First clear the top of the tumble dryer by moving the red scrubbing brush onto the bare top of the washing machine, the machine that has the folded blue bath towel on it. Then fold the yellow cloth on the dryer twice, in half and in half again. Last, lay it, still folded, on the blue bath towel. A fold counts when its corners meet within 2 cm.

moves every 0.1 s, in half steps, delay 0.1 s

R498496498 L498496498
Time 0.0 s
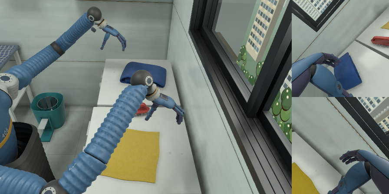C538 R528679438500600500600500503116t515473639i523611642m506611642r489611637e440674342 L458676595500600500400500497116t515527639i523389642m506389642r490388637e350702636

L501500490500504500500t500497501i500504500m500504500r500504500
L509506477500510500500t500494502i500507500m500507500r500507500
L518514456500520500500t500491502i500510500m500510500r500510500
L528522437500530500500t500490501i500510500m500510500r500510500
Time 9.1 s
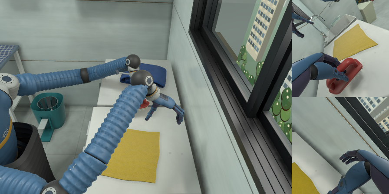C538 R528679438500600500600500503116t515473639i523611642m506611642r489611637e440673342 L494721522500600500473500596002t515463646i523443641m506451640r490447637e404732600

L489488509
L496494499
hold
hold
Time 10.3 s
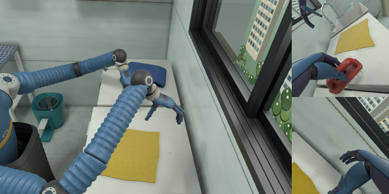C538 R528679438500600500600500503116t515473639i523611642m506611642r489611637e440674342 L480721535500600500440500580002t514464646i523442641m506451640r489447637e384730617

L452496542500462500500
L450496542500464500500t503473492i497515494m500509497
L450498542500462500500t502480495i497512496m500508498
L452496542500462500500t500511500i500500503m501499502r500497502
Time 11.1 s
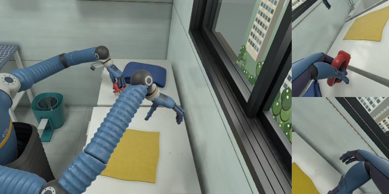C538 R528679438500600500600500503116t515473639i523611642m506611642r489611637e440674342 L465721548500600500413500549005t515470644i523449643m506449642r490447639e361722630

Lr500500499
hold
R496496498 L496496498t500501499r499501499
Li501501499
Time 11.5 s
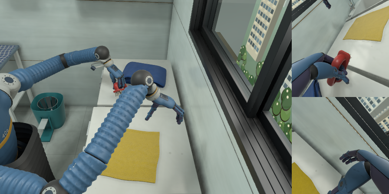C538 R528679438500600500600500503116t515473639i523611642m506611642r489611637e440674342 L465721548500600500413500549005t515469644i523449643m506449642r489447638e361722630

L498496498t500500499
Li500501499r500501500
Lr501502500
L496496499502500500500t499501499
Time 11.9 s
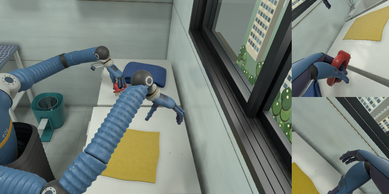C538 R528679438500600500600500503116t515473639i523611642m506611642r489611637e440674342 L465721548500600500413500549004t515468644i523449642m506449642r489448638e361722630

L491496505508498503500
L485498510515496506500t499500499r500502499
L476500515523494511500
L469502520528492514500t499500499i499501500
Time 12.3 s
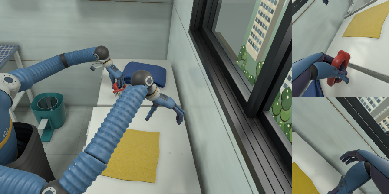C538 R528679438500600500600500503116t515473639i523611642m506611642r489611637e440674342 L462722551495599509412491546004t515468644i523449642m506449642r489449638e362721630

L467502522532492514500i499502500r500502499
L467504522532492514500
L467504522532492516500
L467504524534492517500t499500499
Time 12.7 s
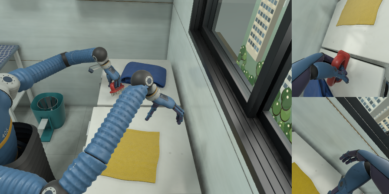C538 R528679438500600500600500503116t515473639i523611642m506611642r489611637e440674342 L455723558483594530411472537003t515468644i523450643m506449642r489449637e365718629

L467504524534494515500e517480496
L469506522532494514500e510468501
L471506518530492514500e510466501
L478510515527492512500e508472501
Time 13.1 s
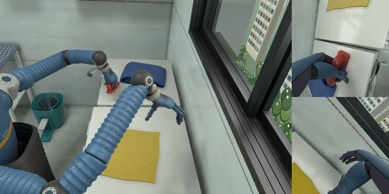C538 R528679438500600500600500503116t515473639i523611642m506611642r489611637e440674342 L447725564469580551414453522003t515468644i523450643m506449642r489449637e367713629

L485520510515496508500i500502499e495476505
L489528505e487482506
L494518501e489492505
hold
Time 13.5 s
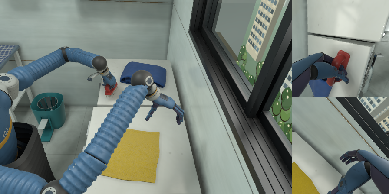C538 R528679438500600500600500503116t515473639i523611642m506611642r489611637e440674342 L445730566467577554415450519003t515468644i523450642m506449642r489449637e365708630

L498498498
Li501500500
hold
hold
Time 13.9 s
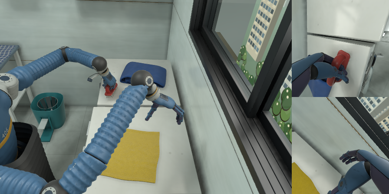C538 R528679438500600500600500503116t515473639i523611642m506611642r489611637e440674342 L445730566467577554415450519003t515468644i524450642m506449642r489449637e365708630

L498498498t499499499r501502500
L498504498i499501500
L498510498
L498512498
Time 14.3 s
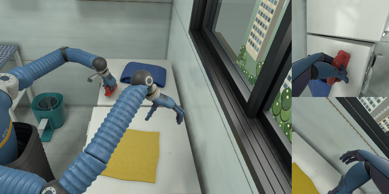C538 R528679438500600500600500503116t515473639i523611642m506611642r489611637e440674342 L445732566467577554415450519003t515467644i523449642m506449642r490448638e365709631

L498510498r500503499
L498508498t499500499
L498506498r499503498
hold
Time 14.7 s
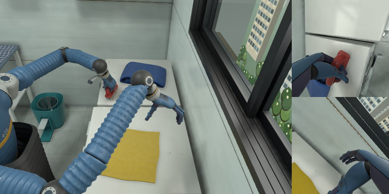C538 R528679438500600500600500503116t515473639i523611642m506611642r489611637e440674342 L445735566467577554415450519003t514467644i523449642m506449642r490450637e364710631

Lr500501499
Lt500500499i499502499
Lt501500499r500499500
Lt501503499i500500499m500498500r500497500
Lt501507500i500495499m500495500r500493500
Lt500513500i500491500m500492500r500490501
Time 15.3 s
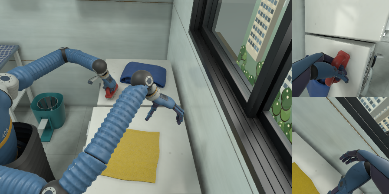C538 R528679438500600500600500503116t515473639i523611642m506611642r489611637e440674342 L446735566467577554415450519005t515468644i523448641m506447642r490447636e364710631

Lt500517500i500487500m500489500r500489501
Li500483501m500486501r500490501
Lt500511500i500480501m500483501r500490500
Lt500510500i500476501m501480501r500490500
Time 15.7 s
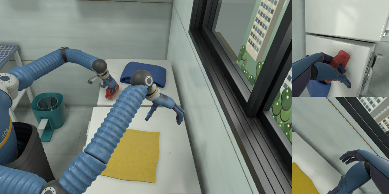C538 R528679438500600500600500503116t515473639i523611642m506611642r489611637e440674342 L445734566467577554415451519032t515484644i521437640m505436641r490432638e364709631

Lt500511499i500473500m501478500r500490500
Lt500509499i501472501m501477501r500492500
Li502475501m502480501r500494500
Li502478501r500497500
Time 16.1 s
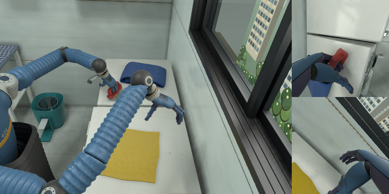C538 R528679438500600500600500503116t515473639i523611642m506611642r489611637e440674342 L445733566469578554414452519060t515496643i521421639m505420640r489418638e364709631

L500512500500500502500i502480502m503486502
L502512498498500502500i503481502
L504512497494500501500i503482502m504489503r500502500
L506512497490498499500i504485502m504492503r500503499
